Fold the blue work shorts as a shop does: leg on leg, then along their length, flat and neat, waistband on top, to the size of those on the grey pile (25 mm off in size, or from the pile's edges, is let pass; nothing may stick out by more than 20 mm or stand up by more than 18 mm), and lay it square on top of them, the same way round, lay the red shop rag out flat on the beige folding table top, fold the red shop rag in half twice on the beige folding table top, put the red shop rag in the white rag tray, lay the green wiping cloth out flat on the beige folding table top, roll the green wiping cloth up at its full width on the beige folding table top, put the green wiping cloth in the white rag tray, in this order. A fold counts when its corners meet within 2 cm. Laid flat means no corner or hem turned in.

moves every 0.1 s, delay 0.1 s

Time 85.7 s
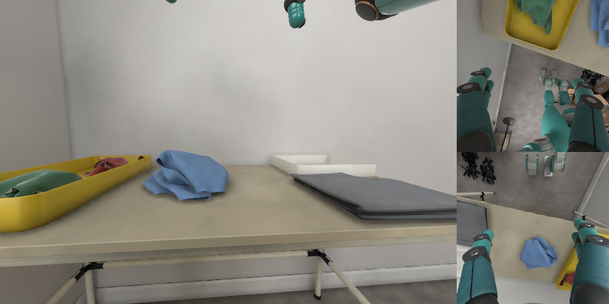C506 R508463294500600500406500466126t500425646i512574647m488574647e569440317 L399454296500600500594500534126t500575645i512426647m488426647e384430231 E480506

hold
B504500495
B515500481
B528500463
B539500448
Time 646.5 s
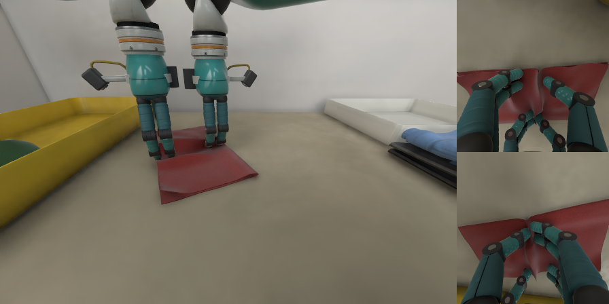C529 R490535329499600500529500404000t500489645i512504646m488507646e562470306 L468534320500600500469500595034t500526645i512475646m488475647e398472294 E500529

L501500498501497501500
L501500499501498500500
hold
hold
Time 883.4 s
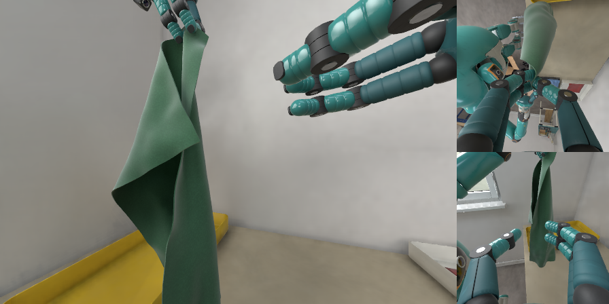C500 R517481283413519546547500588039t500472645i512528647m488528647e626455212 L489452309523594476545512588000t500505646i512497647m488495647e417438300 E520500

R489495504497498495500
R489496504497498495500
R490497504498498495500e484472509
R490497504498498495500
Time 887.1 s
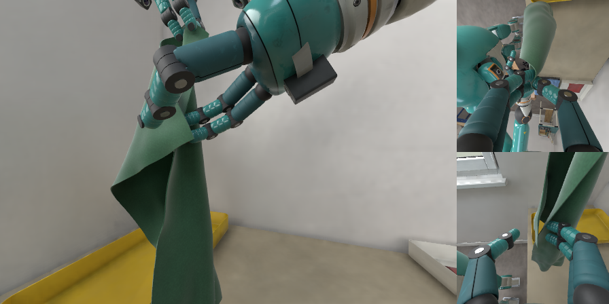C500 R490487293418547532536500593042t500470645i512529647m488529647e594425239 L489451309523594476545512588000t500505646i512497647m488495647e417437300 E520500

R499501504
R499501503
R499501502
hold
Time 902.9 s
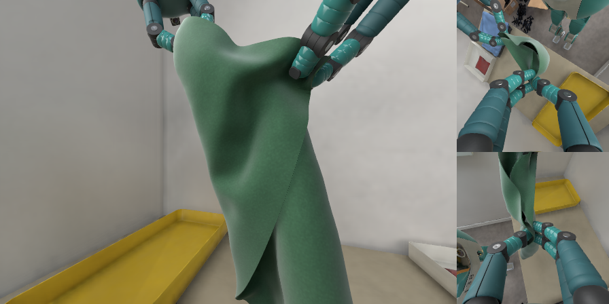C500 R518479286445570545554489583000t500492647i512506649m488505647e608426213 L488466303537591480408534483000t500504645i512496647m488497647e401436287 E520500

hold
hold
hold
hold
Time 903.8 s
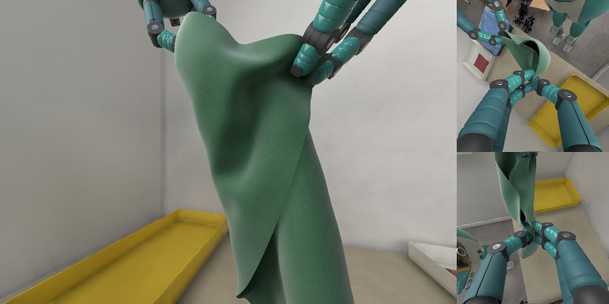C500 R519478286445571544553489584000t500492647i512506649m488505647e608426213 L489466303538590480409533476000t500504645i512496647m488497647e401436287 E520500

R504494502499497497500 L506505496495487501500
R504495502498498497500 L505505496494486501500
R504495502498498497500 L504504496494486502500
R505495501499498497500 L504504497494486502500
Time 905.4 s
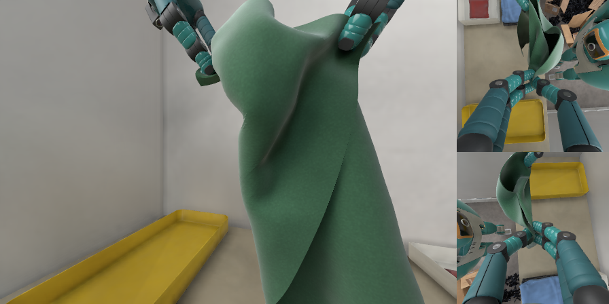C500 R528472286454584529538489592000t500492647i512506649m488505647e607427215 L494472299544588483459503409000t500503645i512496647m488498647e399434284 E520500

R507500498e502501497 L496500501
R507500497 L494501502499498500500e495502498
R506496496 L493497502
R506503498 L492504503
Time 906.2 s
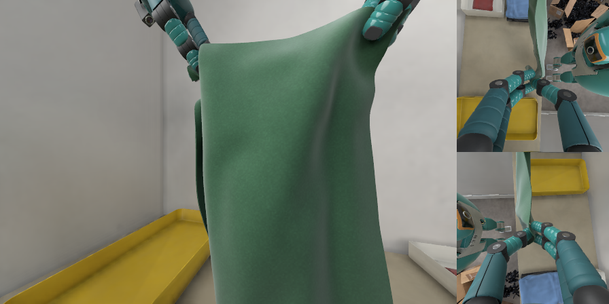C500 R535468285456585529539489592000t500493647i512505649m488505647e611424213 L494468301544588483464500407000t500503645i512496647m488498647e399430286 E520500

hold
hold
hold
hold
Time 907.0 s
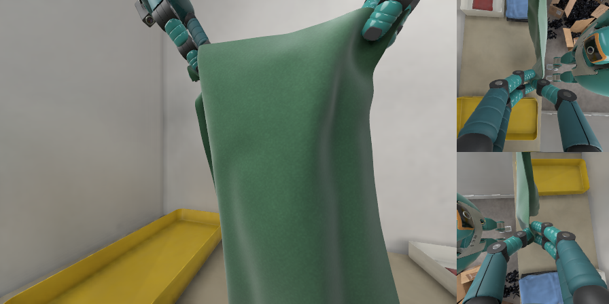C500 R535468285456585529539489592000t500493647i512505649m488505647e611424213 L494468301544588483464500407000t500503645i512496647m488498647e399430286 E520500

hold
hold
Rt500514494i500488494m500490496
Rt500516492i500486493m500488495
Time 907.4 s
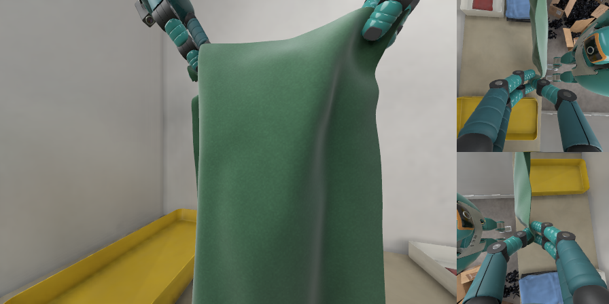C500 R535468285456585529539489592000t500493647i512505649m488505647e611424213 L494468301544588483464500407000t500503645i512496647m488498647e399430286 E520500

Rt500517492i500485493
Ri500486493m500488494
hold
hold
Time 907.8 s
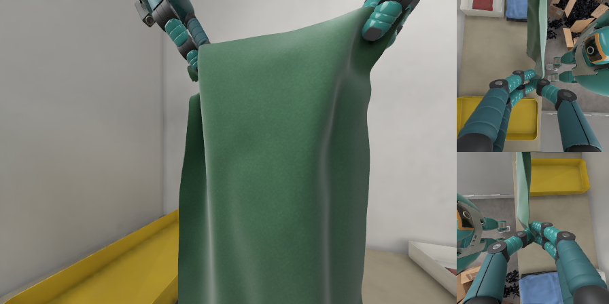C500 R535468285456585529539489592000t500493647i512504648m488505647e611424213 L494468301544588483464500407000t500503645i512496647m488498647e399430286 E520500

hold
B492500500
B478500500
B463500500
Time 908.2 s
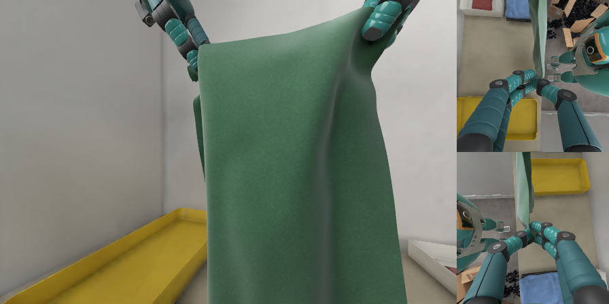C500 R535468285456585528539490592000t500493647i512504648m488505647e610424212 L494468301544588483464499407000t500503645i512496647m488498647e399430285 E520500

L498497493501500500500 B452500501
L498498495 B447500501
B449500500
B456500500
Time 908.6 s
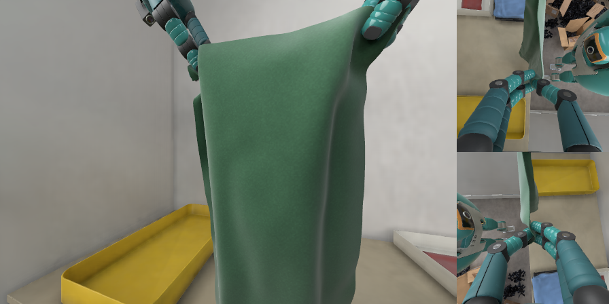C500 R531475286456585529538489592000t500493647i512504648m488505647e608432217 L490475301544588484465500406000t500503645i512496647m488498647e397437289 E520500

B469500501
B485500500
hold
hold
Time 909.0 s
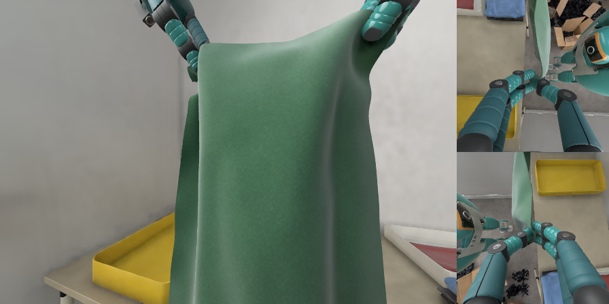C500 R532474285456585529537488592000t500493647i512504648m488505647e609430215 L491473300544588484466501406000t500503645i512496647m488498647e397436284 E520500

hold
hold
hold
hold
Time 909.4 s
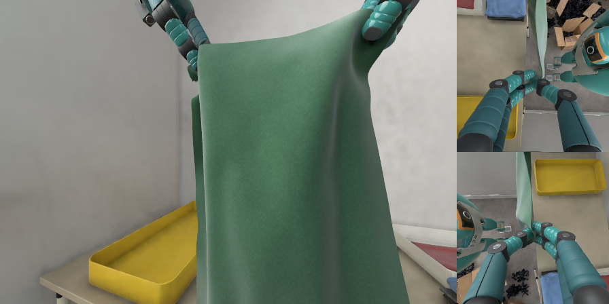C500 R534478286455585528537489592000t500493647i512504648m488505647e611434215 L493478301544588484466500406000t500503645i512496647m488498647e399439285 E520500

hold
hold
hold
hold
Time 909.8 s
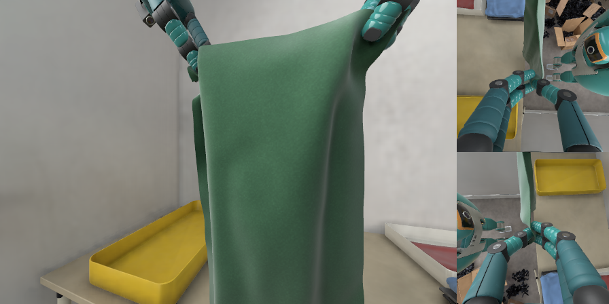C500 R534478287455585528537489592000t500493647i512504648m488505647e611434215 L493478302544588484466500406000t500503645i512496647m488498647e399440285 E520500

hold
E490509
E466529
E439552
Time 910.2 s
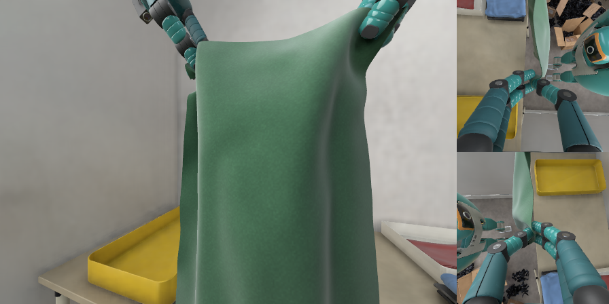C501 R531473285455585528536489593000t500493647i512504648m488505647e609430215 L490473300544588484466500406000t500503645i512496647m488498647e396435282 E519501

L500500500 E425564
E434556
hold
hold
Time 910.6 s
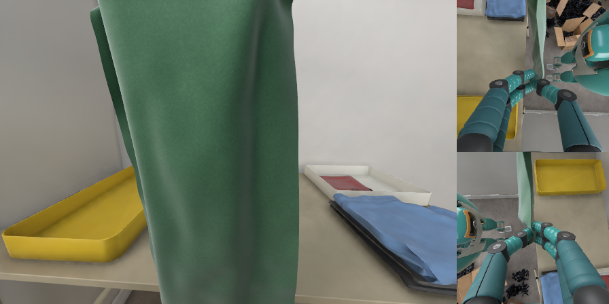C515 R515473290449585515511489599000t500493647i512504648m488505647e608429242 L471473293547588497492500400000t500503645i512496647m488498647e385435252 E502515

hold
hold
hold
hold
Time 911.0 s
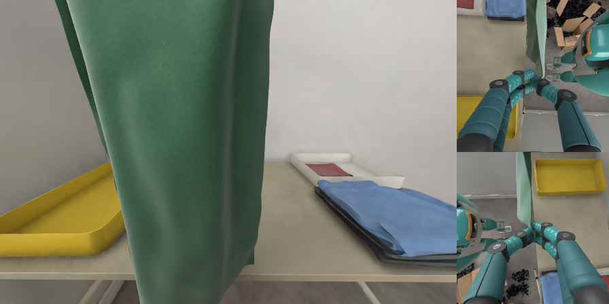C517 R509467290448585511504489599000t500493647i512504648m488505647e606423249 L465467291547588500500500400000t500503645i512496647m488498647e383429243 E500517

hold
hold
hold
hold
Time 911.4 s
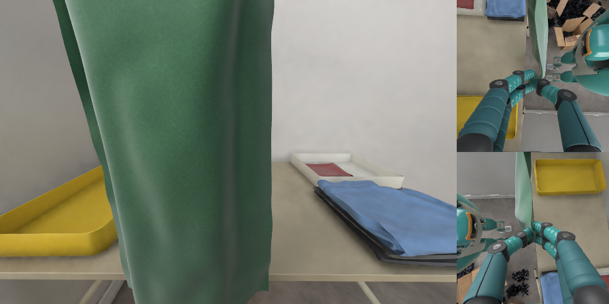C517 R509467290448585511504489599000t500493647i512504648m488505647e606423249 L465467291547588500500500400000t500503645i512496647m488498647e383429243 E500517

hold
hold
hold
hold
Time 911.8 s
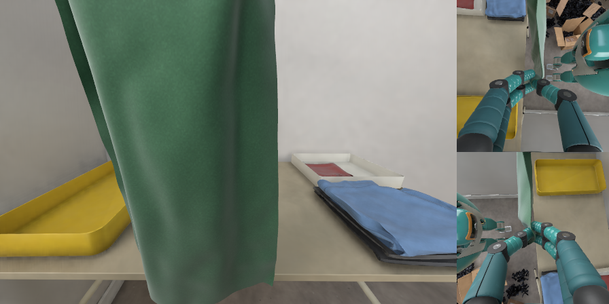C517 R509467290448585511504489599000t500493647i512504648m488505647e606423249 L465467291547588500500500400000t500503645i512496647m488498647e383429243 E500517

hold
hold
hold
hold
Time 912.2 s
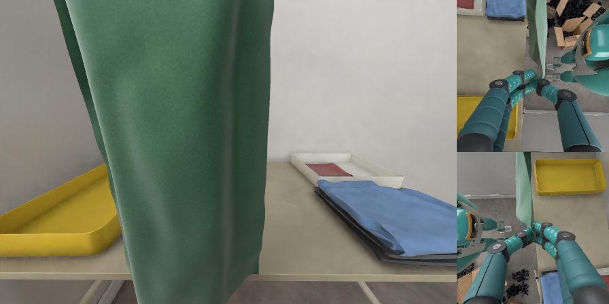C517 R509467290448585511504489599000t500493647i512504648m488505647e606423249 L465467291547588500500500400000t500503645i512496647m488498647e383429243 E500517

hold
hold
hold
hold
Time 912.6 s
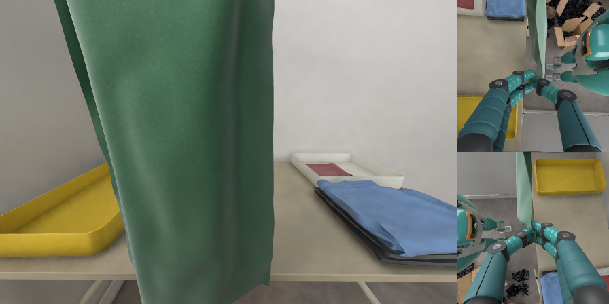C517 R509467290448585511504489599000t500493647i512504648m488505647e606423249 L465467291547588500500500400000t500503645i512496647m488498647e383429243 E500517

hold
hold
hold
hold
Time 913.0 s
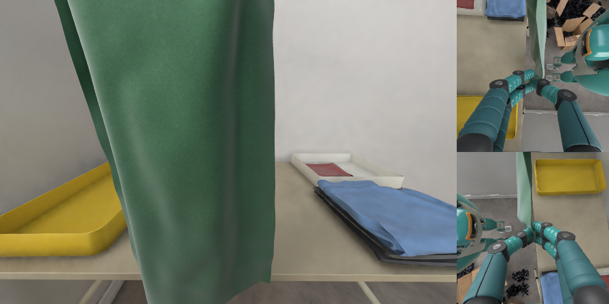C517 R509467290448585511504489599000t500493647i512504648m488505647e606423249 L465467291547588500500500400000t500503645i512496647m488498647e383429243 E500517

hold
hold
hold
hold
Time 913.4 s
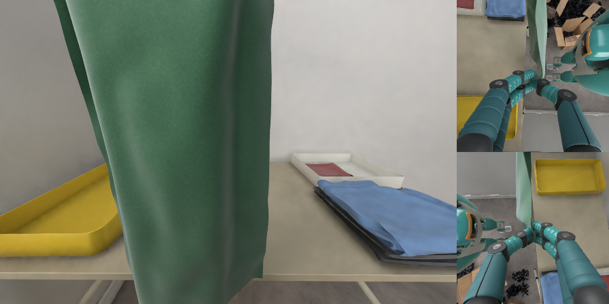C517 R509467290448585511504489599000t500493647i512504648m488505647e606423249 L465467291547588500500500400000t500503645i512496647m488498647e383429243 E500517

hold
hold
hold
hold
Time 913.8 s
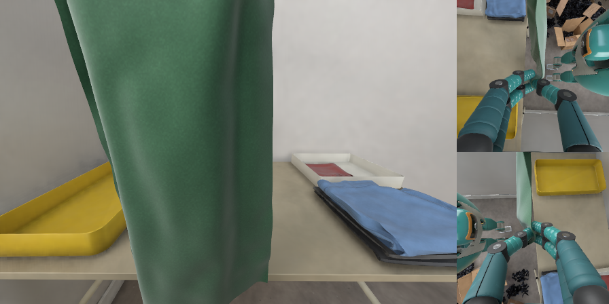C517 R509467290448585511504489599000t500493647i512504648m488505647e606423249 L465467291547588500500500400000t500503645i512496647m488498647e383429243 E500517

hold
hold
hold
hold
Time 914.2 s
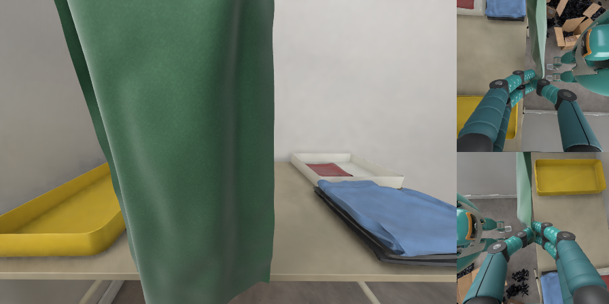C517 R509467290448585511504489599000t500493647i512504648m488505647e606423249 L465467291547588500500500400000t500503645i512496647m488498647e383429243 E500517

hold
hold
hold
hold
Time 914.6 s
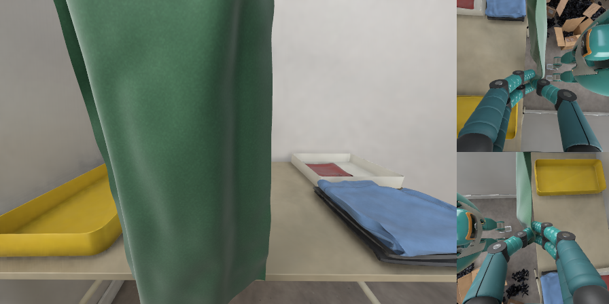C517 R509467290448585511504489599000t500493647i512504648m488505647e606423249 L465467291547588500500500400000t500503645i512496647m488498647e383429243 E500517

hold
hold
hold
hold
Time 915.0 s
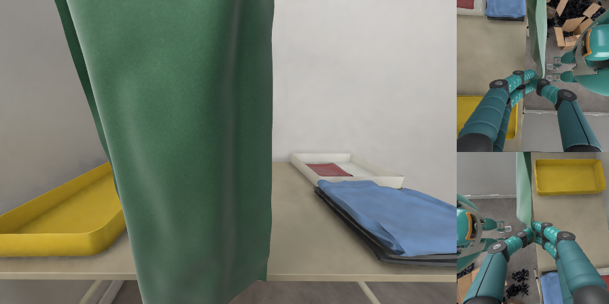C517 R509467290448585511504489599000t500493647i512504648m488505647e606423249 L465467291547588500500500400000t500503645i512496647m488498647e383429243 E500517

hold
hold
hold
hold
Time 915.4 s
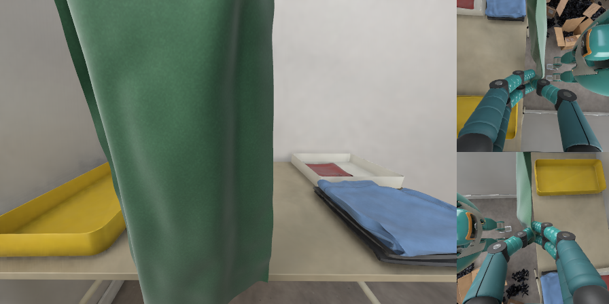C517 R509467290448585511504489599000t500493647i512504648m488505647e606423249 L465467291547588500500500400000t500503645i512496647m488498647e383429243 E500517

hold
hold
hold
R501505501499500499500 L501505500500500501500
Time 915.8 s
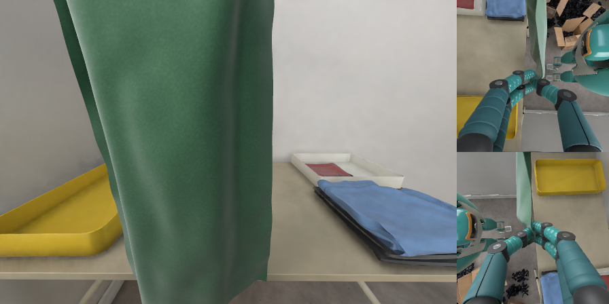C517 R509467290448585511504489599000t500493647i512504648m488505647e606423249 L465467291547588500500500400000t500503645i512496647m488498647e383429243 E500517

R502511501499500497500 L502511500500500502500
R503517502498500495500 L503516501500500503500
R504520502497500494500 L504520502500500504500
R505523502497500494500 L504523502500500505500
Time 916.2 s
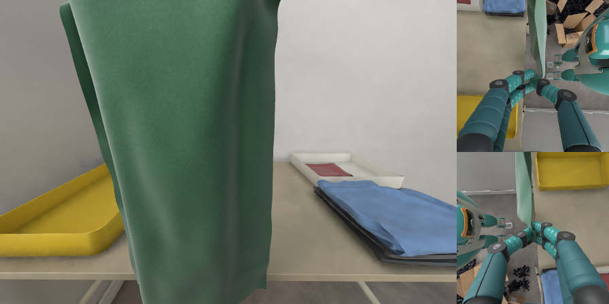C517 R510473291453588509503491600000t500493647i512504648m488505647e605424251 L466473291544590500499500400000t500503645i512496647m488498647e383429244 E500517

R505524501497499493500 L504524501500500506500
R505524501497499493500 L505524501500500506500
R505524502497500493500e491500508 L505524501500499505500e509498509
R505525502497500493500 L505525501500499505500
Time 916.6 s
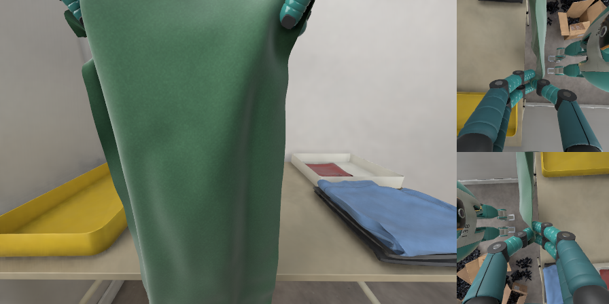C517 R513483291462592504501496600000t500493647i512504648m488505647e602426255 L468483292536593500499500400000t500503645i512496647m488498646e386430248 E500517

R505524502497500493500 L504525500500500505500
R506524501497500493500 L505524500500500505500
R506525501499500494500 L506524500500500506500
R506524500500500494500 L506524501500500506500
